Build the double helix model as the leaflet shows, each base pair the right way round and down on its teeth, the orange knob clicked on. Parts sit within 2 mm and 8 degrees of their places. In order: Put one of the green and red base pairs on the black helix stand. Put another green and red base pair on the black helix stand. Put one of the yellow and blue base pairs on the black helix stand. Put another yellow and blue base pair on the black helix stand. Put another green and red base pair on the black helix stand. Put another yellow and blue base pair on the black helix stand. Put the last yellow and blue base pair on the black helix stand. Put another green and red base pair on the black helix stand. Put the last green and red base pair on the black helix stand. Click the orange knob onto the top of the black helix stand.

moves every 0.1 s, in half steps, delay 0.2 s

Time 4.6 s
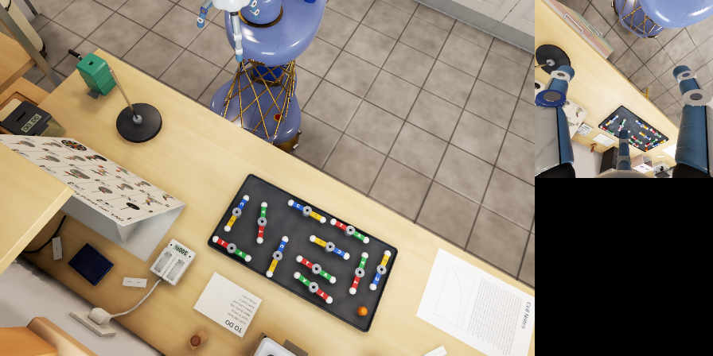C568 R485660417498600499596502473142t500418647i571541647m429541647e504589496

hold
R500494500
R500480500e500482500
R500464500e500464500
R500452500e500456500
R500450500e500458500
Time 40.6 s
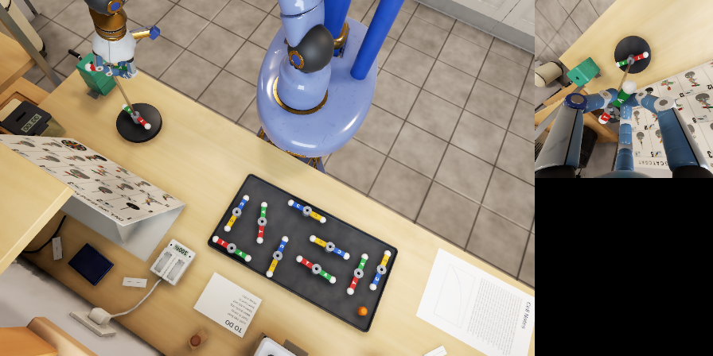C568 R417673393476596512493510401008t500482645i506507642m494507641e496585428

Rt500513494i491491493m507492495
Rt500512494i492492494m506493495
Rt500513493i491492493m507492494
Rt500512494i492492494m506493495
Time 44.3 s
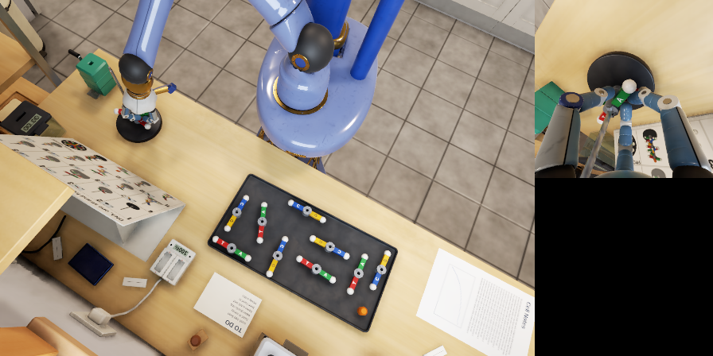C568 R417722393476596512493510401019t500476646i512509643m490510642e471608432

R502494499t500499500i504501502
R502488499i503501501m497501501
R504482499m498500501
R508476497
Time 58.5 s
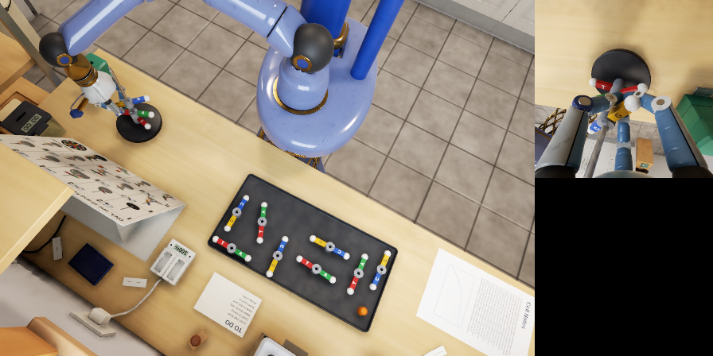C568 R403715392521598505447507584000t500493643i505503642m494503642e458630429

Ri497498499m504499499
R498500501t500498500i500501500m500501500
Rt500491502i508505502m492505502
Rt500486502i513508503m486508503
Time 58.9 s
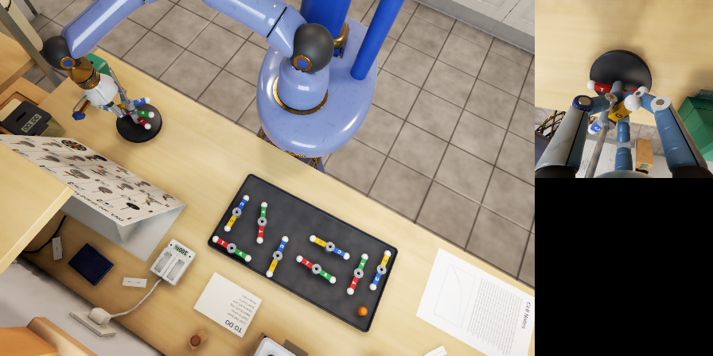C568 R403717393521598505447507584000t500491644i507503644m493503644e458631429

Rt500488502i513508503m487508503
Rt500493501
hold
hold
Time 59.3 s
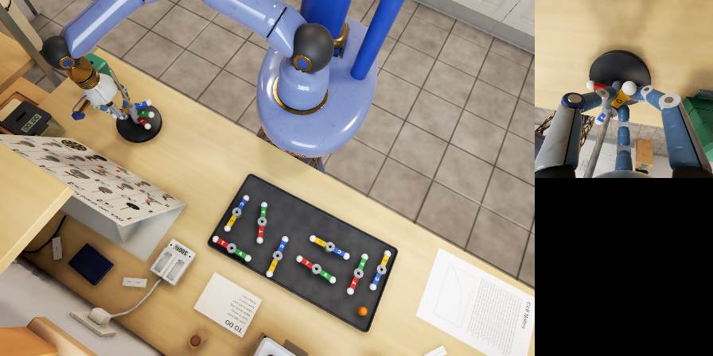C568 R403717393521598505447507584030t500477647i520511647m480511647e458631429

hold
R498494501
R498488501
R497482499
R496478498
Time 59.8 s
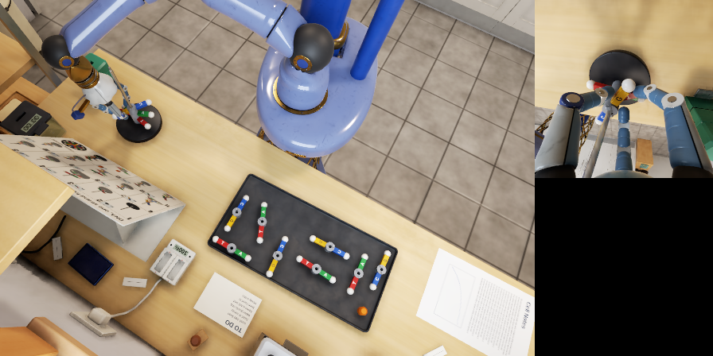C568 R403716393521598505447507584032t500476647i521512647m479512647e458630429

R494468494
R493458486t500499500m499500500
R490458466
R489468450500498500500
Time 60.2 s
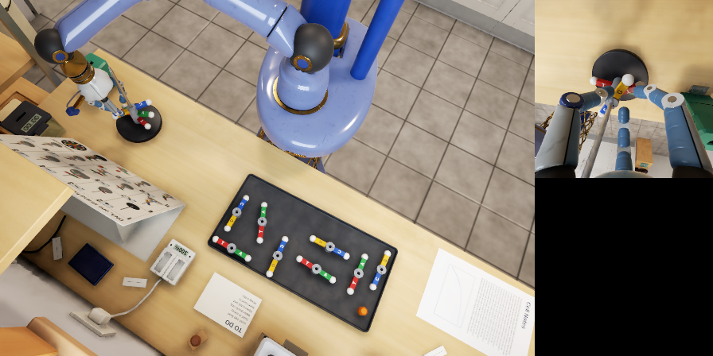C568 R402709391521598505447507584033t500476647i521512647m479512647e458628427

R494482447500496500500
R506490451500496500500
R529496457502494499500
R552498459502492499500
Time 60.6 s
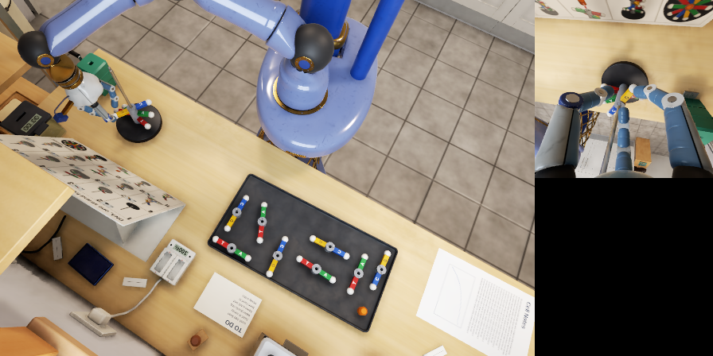C568 R401704381520598505445507583033t500475647i521512647m478512647e456628420

R575500461500490500500
R592502466500488500500e523462523
R600502470502486499500e523466523
R602504474502486499500
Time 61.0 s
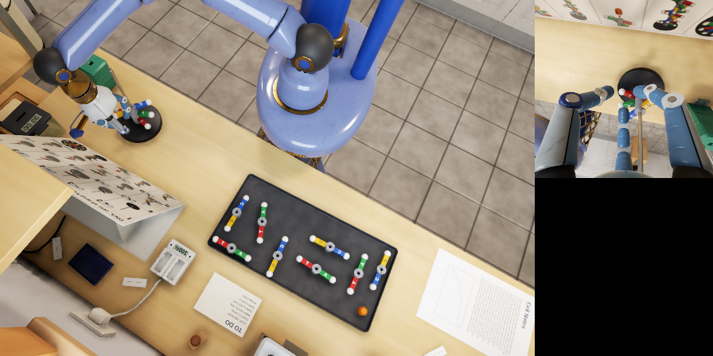C568 R415705373520598508439506579033t500475647i521512647m478512647e460621422

R602506476502488499500
R602508476502488499500
R598510471502486499500
R595510466501486497500
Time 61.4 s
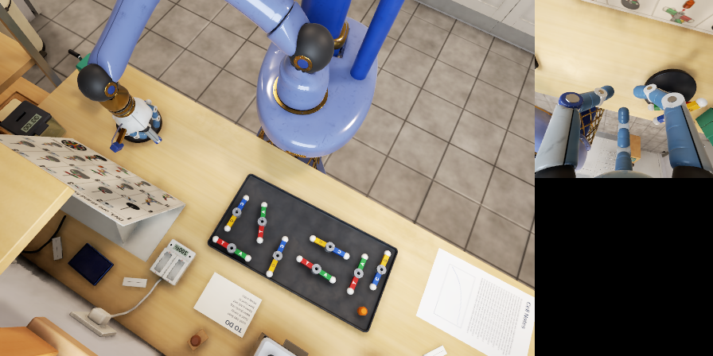C568 R437706367518598512431504573033t500475647i521512647m478512647e465613424

R595510459501488497500
R594512450502488499500e497490463
R588516440502486499500e489500450
R579518431500486500500e484508436
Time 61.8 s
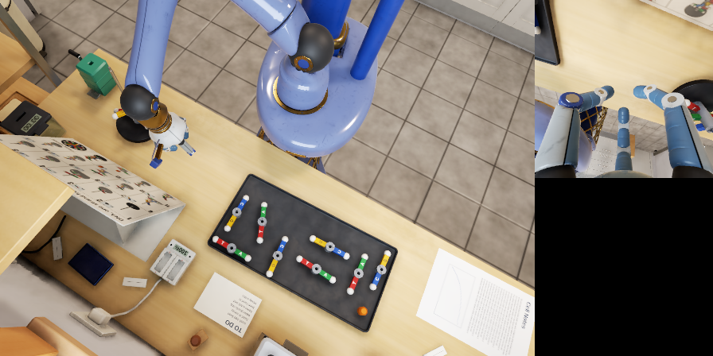C568 R457708359517597515424503565034t500475647i521512647m478512647e466609418

R569518423500488500500
R561520417502488499500
R552520411502486499500
R548520409500486500500
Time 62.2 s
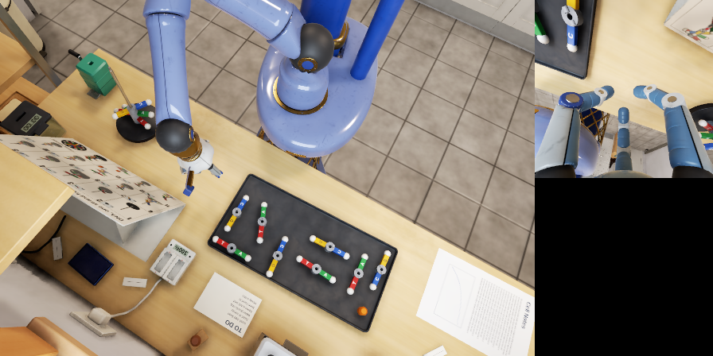C568 R472712343515597518418502558034t500475647i521512647m478512647e463611402

R544522411500490500500
R541524416500492500500
R533530430498494501500
R525532447
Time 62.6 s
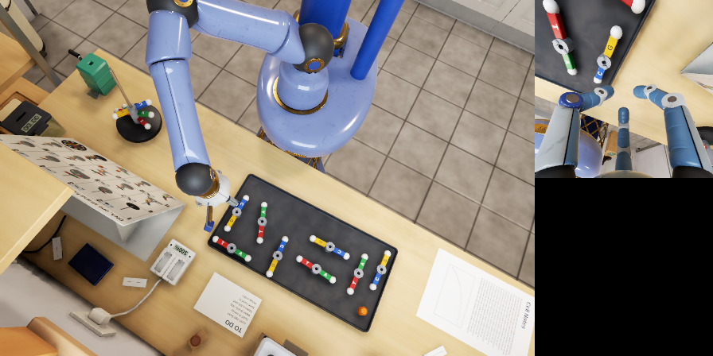C568 R482717324514597521414501551034t500475647i521512647m478512647e462618381

R515528471
R504524488
hold
R500504500
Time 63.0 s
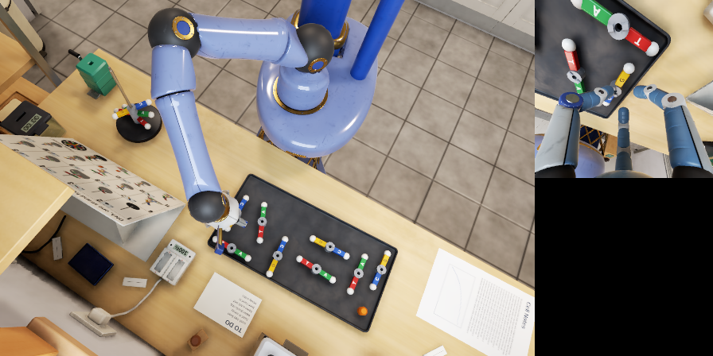C568 R485724316513597520413501550033t500475647i521512647m478512647e462623373

hold
hold
hold
R502508499500498500500t500501500m501500500
R504520499
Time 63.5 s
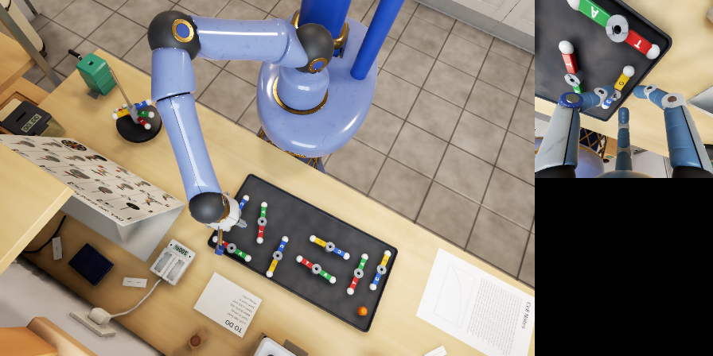C568 R485724316513597520413501550033t500475647i521512647m478512647e462623373

R504532499
R503538501
R502532499e493526493
R500520500t500503500i497498500m503498500
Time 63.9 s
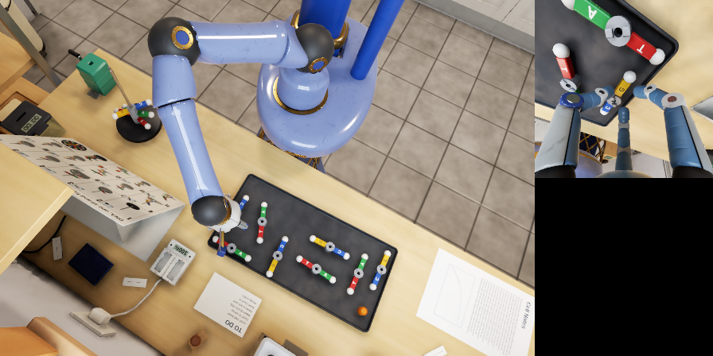C568 R486731316513597520413501549032t500476647i521512647m479512647e462627371

R501510502t500505500i495497500m505497500
R500504500t500503499i496498499m503498499
R500504500t500510496i487493494m512493494
Rt500517492i479488488m520488488
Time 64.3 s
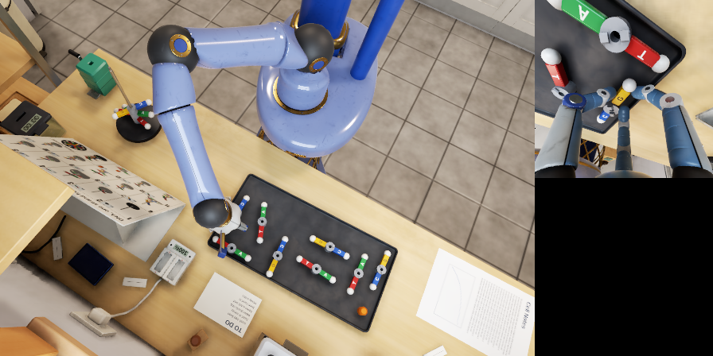C568 R486733316512597520413501549025t500480647i518510647m482510647e461629370

Rt500517492i480488488m520488488
Rt500513494i491491495m509492495
Rt500514493i496492497m504492497
hold
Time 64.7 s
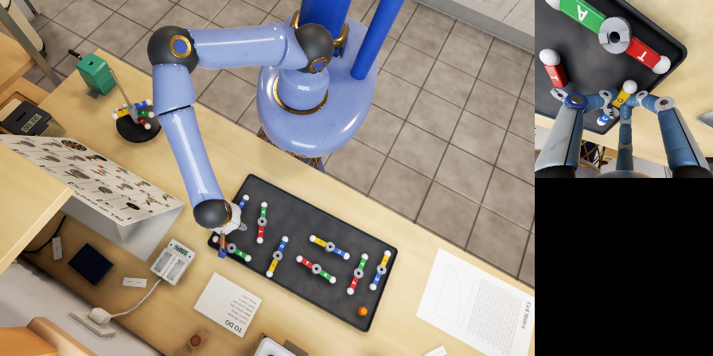C568 R486734316513597520413501549008t500482645i506507642m494507642e461629370

Ri496491495m503491496
hold
Ri497490496m503490496
hold
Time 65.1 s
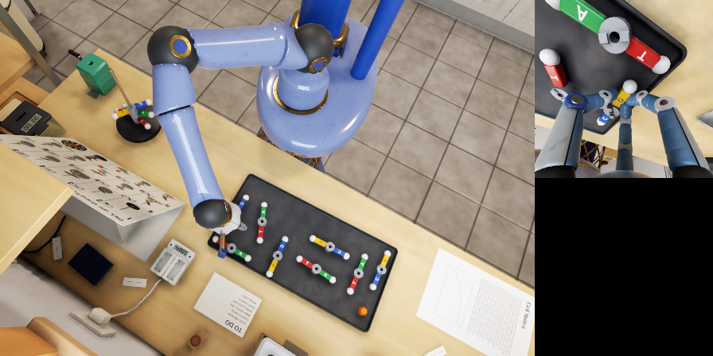C568 R486734316513597520413501549009t500482645i507507642m494507642e461629370

Rt500515492i497490496m502489496
hold
R500498500
R500490500t500516492i498489497m501489497
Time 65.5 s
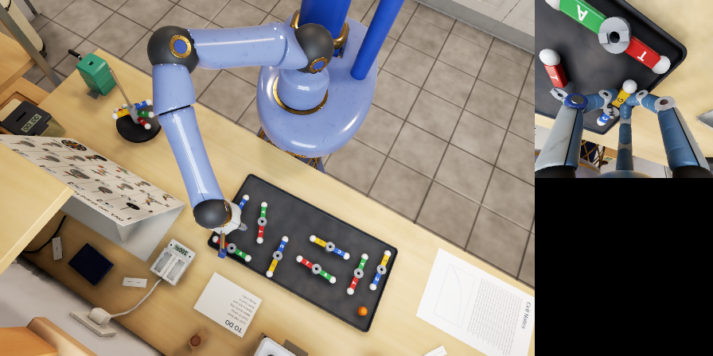C568 R486734316513597520413501549009t500482645i507507642m493507642e461629370

R498478501
R497460502t500517491i499489497m500489497
R493444507
R482430517
